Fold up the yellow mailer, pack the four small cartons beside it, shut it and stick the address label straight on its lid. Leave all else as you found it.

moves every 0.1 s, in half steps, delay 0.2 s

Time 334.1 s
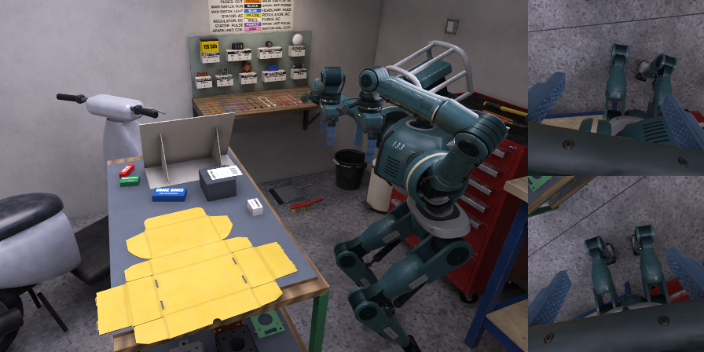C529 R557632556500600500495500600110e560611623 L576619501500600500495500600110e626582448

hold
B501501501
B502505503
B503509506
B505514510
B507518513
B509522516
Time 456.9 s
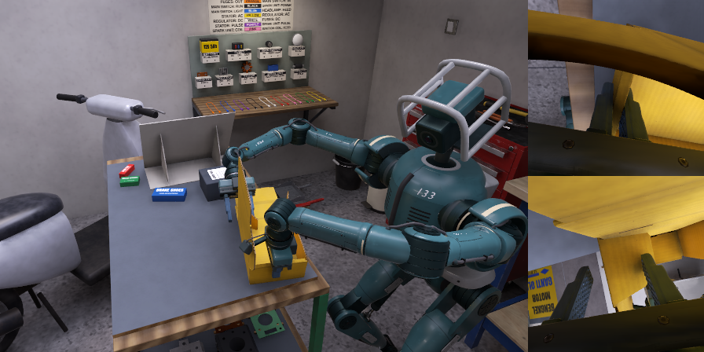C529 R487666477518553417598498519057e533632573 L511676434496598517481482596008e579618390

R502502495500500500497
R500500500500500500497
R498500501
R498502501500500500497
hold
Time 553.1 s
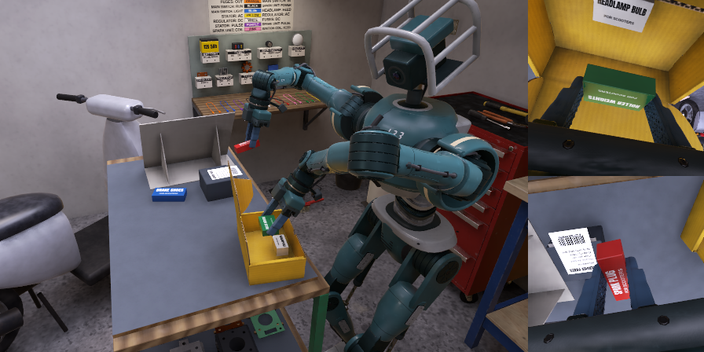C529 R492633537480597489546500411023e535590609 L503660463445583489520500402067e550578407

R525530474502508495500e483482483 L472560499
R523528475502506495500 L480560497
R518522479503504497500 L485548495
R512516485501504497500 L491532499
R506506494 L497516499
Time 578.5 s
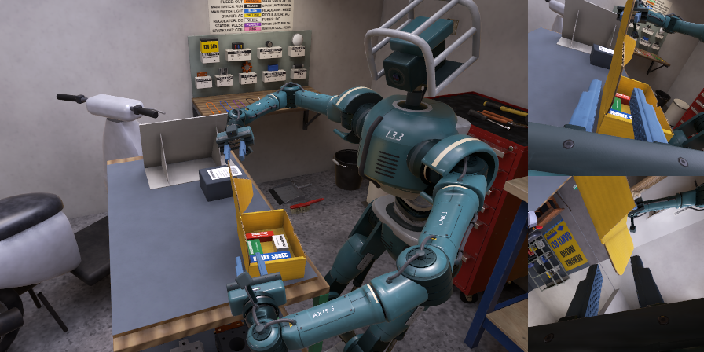C529 R480624494508515401597477504034e526610604 L494642411480500598597488520034e575618374

R483504483481484511500
R489504487486490507500
R495502493493494505500
R499500498498498501500
hold
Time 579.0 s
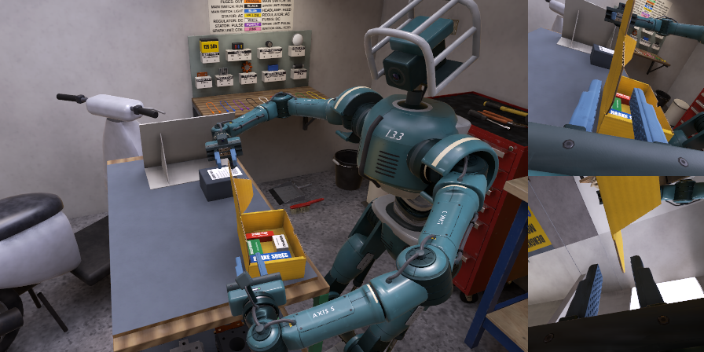C529 R476625490520500402597488520034e519615596 L494642411480500598597488520034e575618374

hold
R504500488501500502500 L491498499501500502508
R509498473501500502486 L481498500
R514496461499500503500 L471498502
R515498454499500503500 L467496503499500503500
R513500448 L466498512
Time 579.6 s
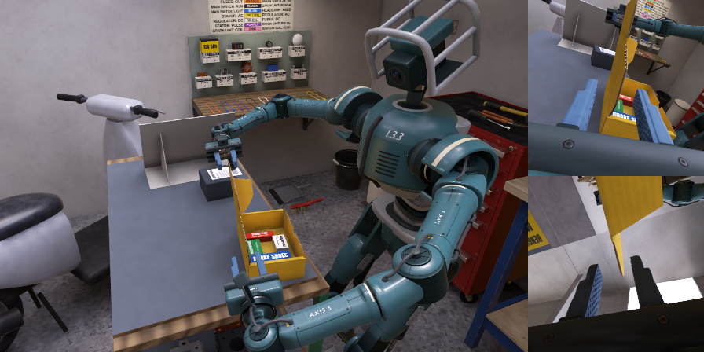C529 R477624487520500402597489520029e518616594 L492642411480500598597489520042e570619378

R513498447 L471498521
R513498447 L480500528
R511500449 L490500531
R507500459e483496476 L496500529
R503500473 L499500520e502492495
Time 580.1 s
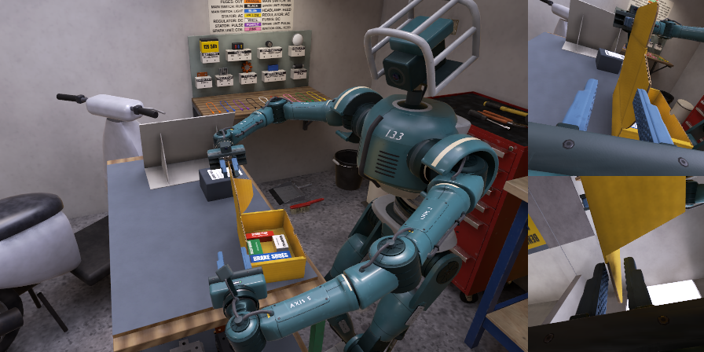C529 R481624472520500402597490520020e513618586 L484641417480500598597490520042e565620383

R502500487 L499500509
hold
hold
R498500501500500500480
hold
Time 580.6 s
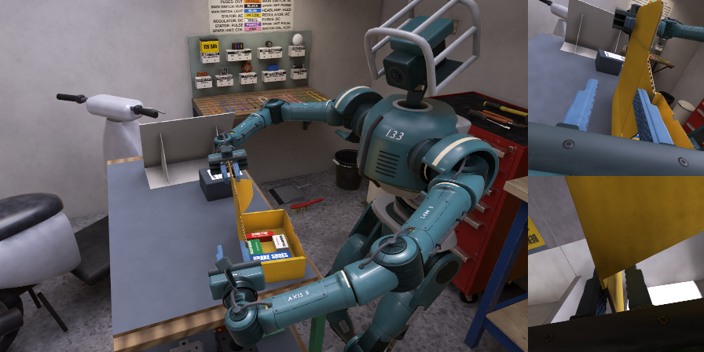C529 R482624467520500402597490520020e511617584 L484641420480500598597490520042e565619382

hold
hold
hold
hold
hold
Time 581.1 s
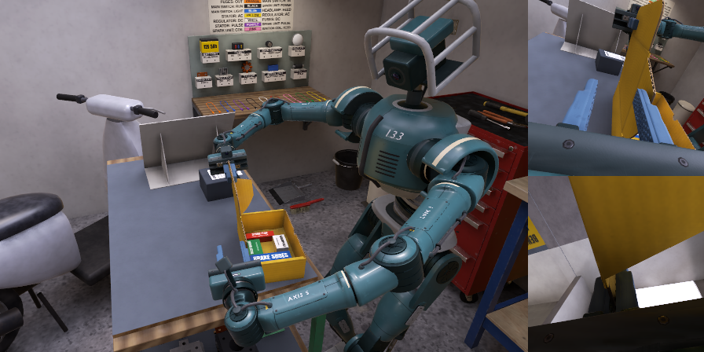C529 R482624467520500402597490520002e511617584 L484642420480500598597490520042e565619382

hold
L507498502
L514498503
L519498506
L523496511
R500500500 L523496515
L522496520
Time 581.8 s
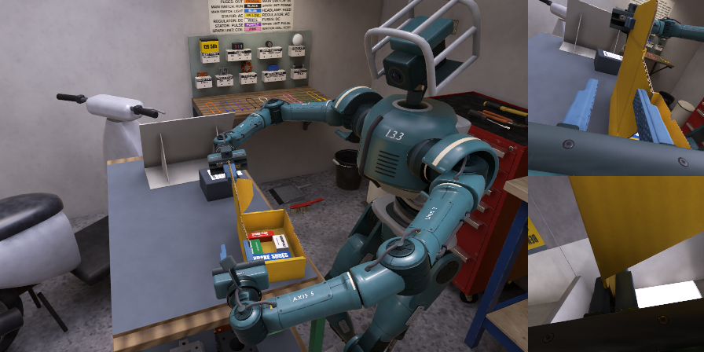C529 R482624467521500402597490521002e511617584 L487641421479500598597490520042e570617378

L521496522
L518498525
L515498529
L510498528
L506498528
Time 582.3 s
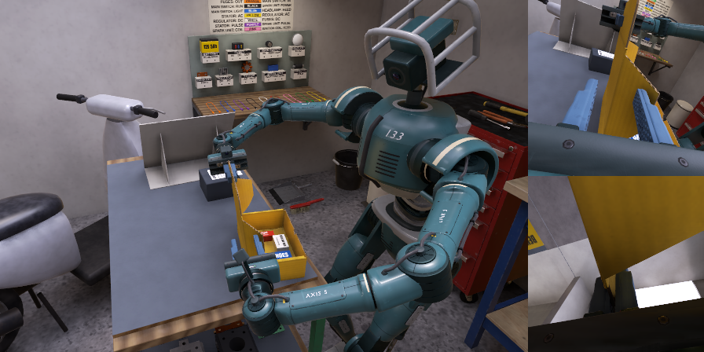C529 R482624467521500402597490521002e511617584 L493640426480500598597490520042e575616374

L502498529
L500500530
L498500529
L496500529
L496500529
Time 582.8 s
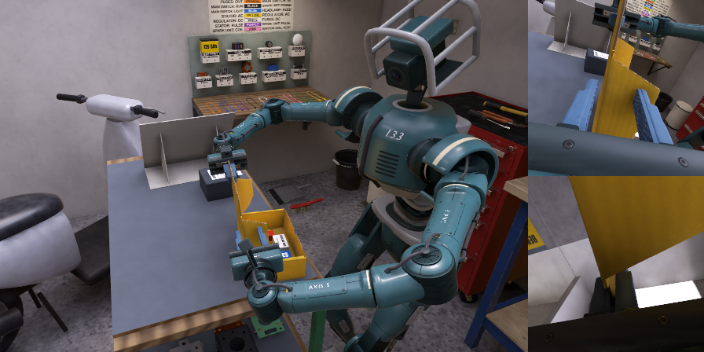C529 R482624467521500402597490521002e511617584 L494640434480500598597490520042e576616373

L496500525
L496500518
hold
hold
hold
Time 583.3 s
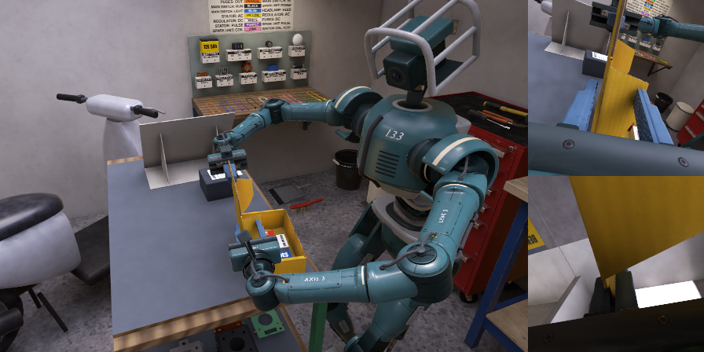C529 R482624467521500402597490521002e511617584 L493640440480500598598490520042e574616375

L498500505500500500492
L497500510
L494500513
L491500510500498500492
L490502508
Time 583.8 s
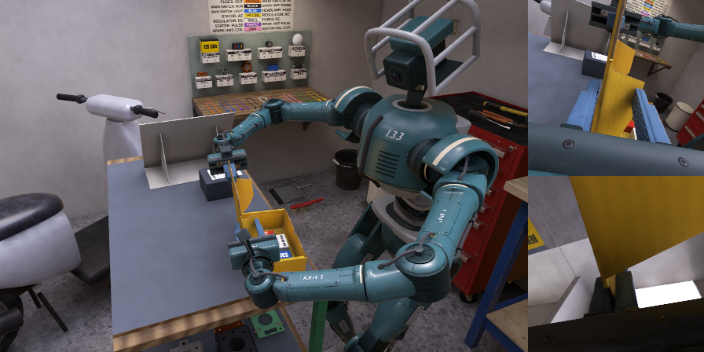C529 R482624467521500402597490521002e511617584 L492640441480500598598490520034e573617375

L489502504501500502492
L491502503
L491500503500500500492
L492500503
L496500499500500500496
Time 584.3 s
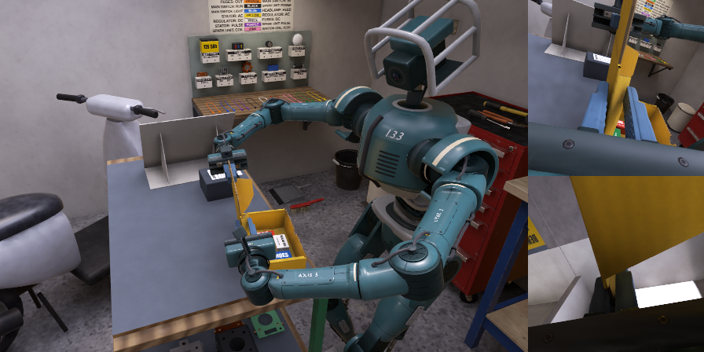C529 R482624467520500402597490520002e511617584 L490640443480499598598491520014e571617377

hold
L497500499500498500497
hold
L499500498498498501497
hold
L497500499
R499500498500500500516
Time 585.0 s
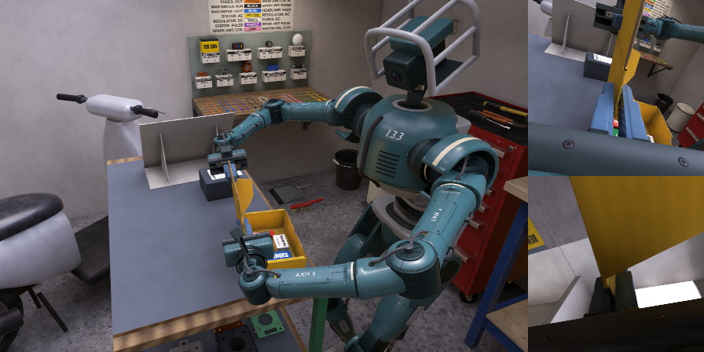C529 R482624467521500402597490521002e511617584 L489640443481500598598490519007e570617377

hold
hold
hold
R499500504
R497500516
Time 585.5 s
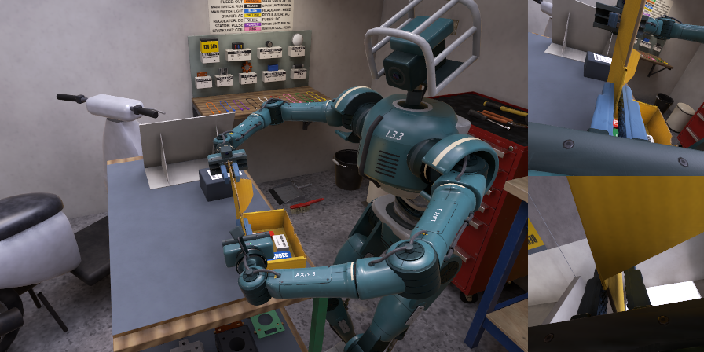C529 R482624467521500402597490521018e511617584 L489640443480500598598490519007e570617377

R494500532
R492500548
R490500559
R486500562
R483500557501500497529
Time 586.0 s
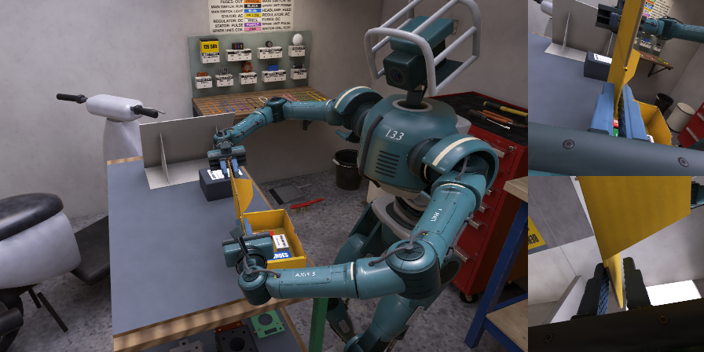C529 R480624477521500402597490520018e515616590 L489640443480500598598490519007e570617377

R481500537505500483500
R482500515506500470500
R482500504507500466500
R481500505507500466500
R480500503508500463500
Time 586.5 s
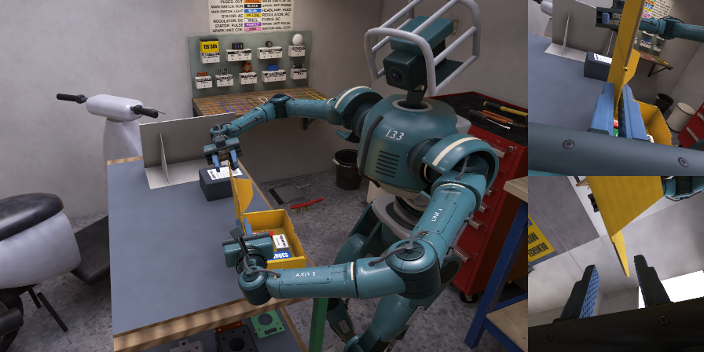C529 R475624486520500402594471519047e517615593 L489640443480500598598490519007e570617377

R479500501508500463500
R477498502507500466500
R478498499507500466500
R481498494507500468500
R484500485506500475500
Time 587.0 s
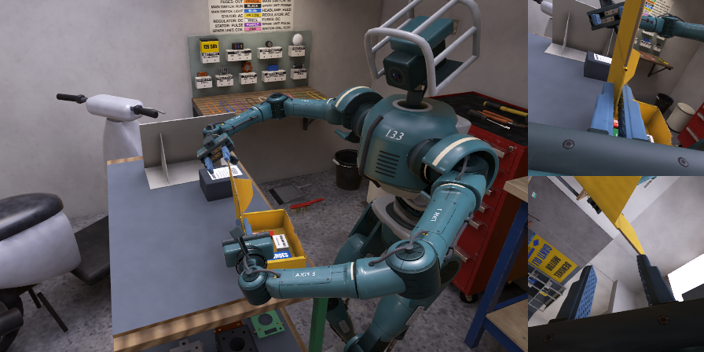C529 R469624486521500402578440517047e514613589 L489640443480500598598490519007e570617377

R491502463503500486500e482494473
R499502443
R507498436
R512498440
R515500454
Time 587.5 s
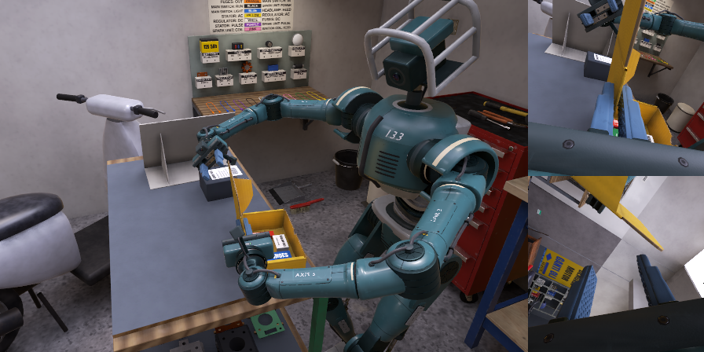C529 R468624475521500402570430515047e509613581 L489640443480500598598490519007e570617377

R513500470
R505500485
hold
hold
hold
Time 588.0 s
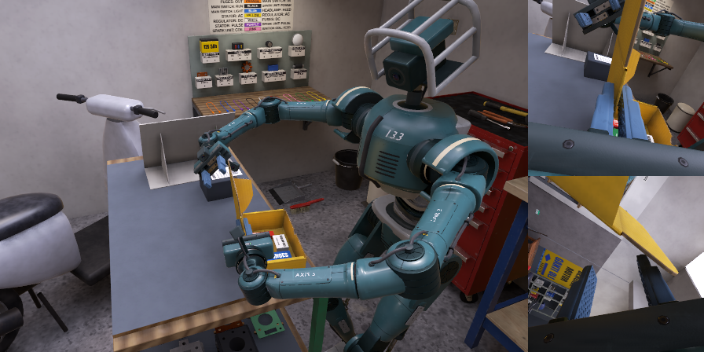C529 R470624468521500402570431515047e508614578 L489640443480500598598490519007e570617377

hold
hold
R501502502
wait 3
R506498500
R511496502
R517496505
R523498504
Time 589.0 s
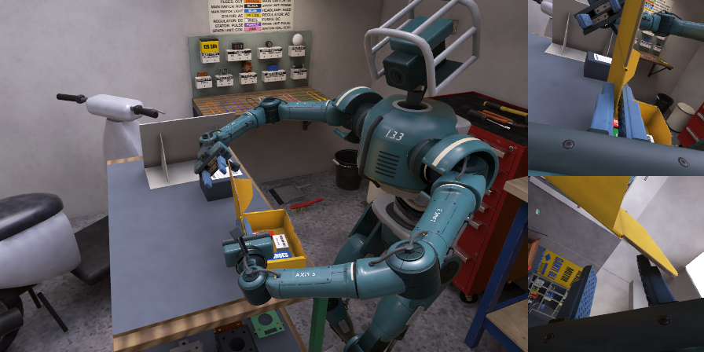C529 R471624468521500402570431515047e508614579 L489640443480500598598490519007e570617377

R525500504
R527500503
R527504505
R527506505
R527510503
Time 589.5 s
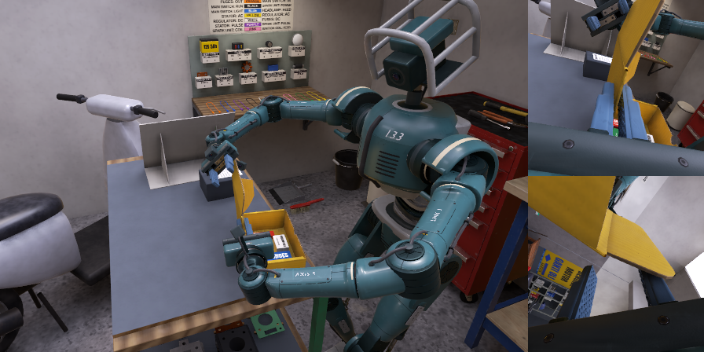C529 R477623469520500402570430514047e510614583 L490640443482500598598492518007e570617377

R525514504e506500511
R522518503
R520522503
R518524502500500500500
R513528502
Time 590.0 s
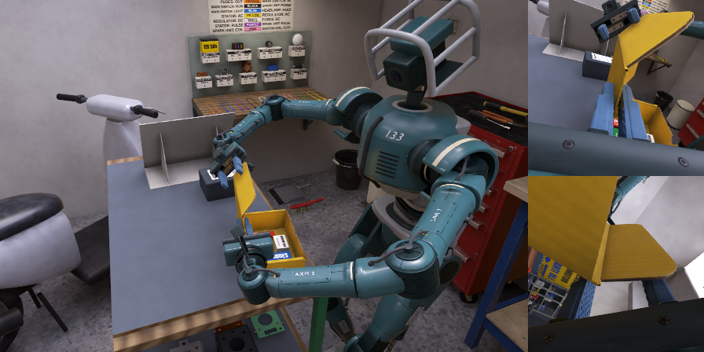C529 R482626470520500402570430515048e512614586 L490640443482500598598492518007e570617378

R509530501
R506532500
R504528501
R502522499
hold
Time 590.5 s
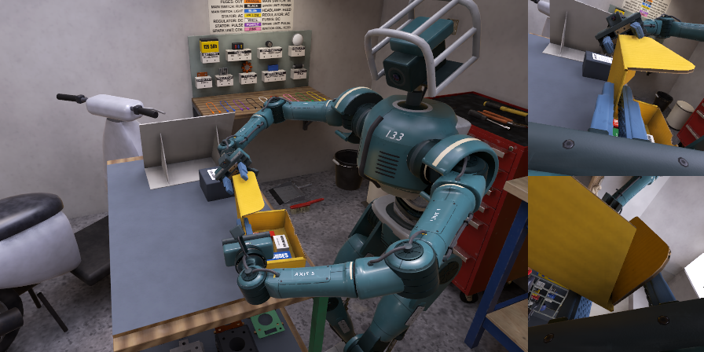C529 R485632471520500402570430515048e513617587 L489640443482500598598491518007e570617378

hold
hold
R502508499501500502493
R503508501499502503500
hold
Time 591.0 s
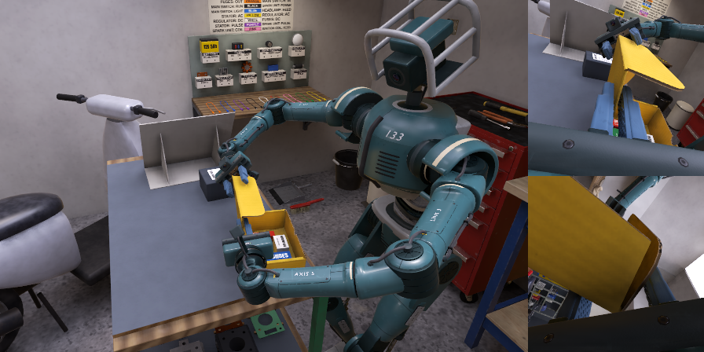C529 R485633471520500402570430515045e513618587 L489640443482500598598491518007e570617378

R503506501501502502497
R503506503
R503504503501502502500 L499500498500496500508
L502498499500498500500
L509496501501502502514
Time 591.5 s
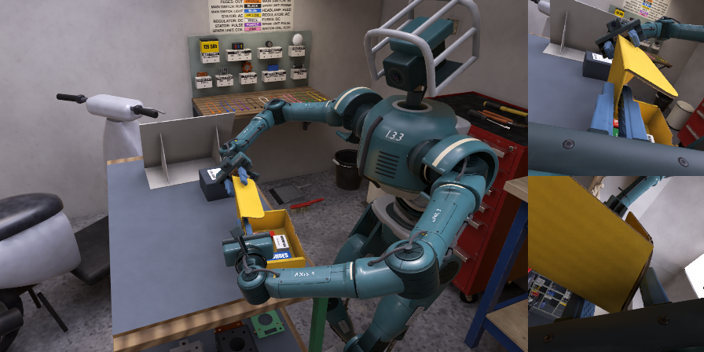C529 R485633471518500402572432514040e514618588 L489640443482500598598492518011e570617377

L511498500
R501504502500500500503 L512500498500500500511
L512500493e511490490
L514500491500500500508
R497506503502500499497 L513500483
